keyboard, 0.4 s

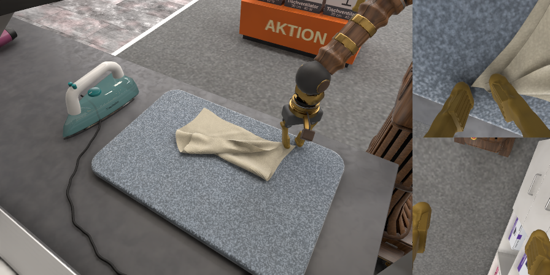R 479 381 898, 0 100 0, -54 0 -84, 100. L 218 581 496, 0 100 0, -99 0 -16, 20. Camera 1532, -2 75 66, 100 3 0

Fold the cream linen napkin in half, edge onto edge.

L> d6 f5 w1
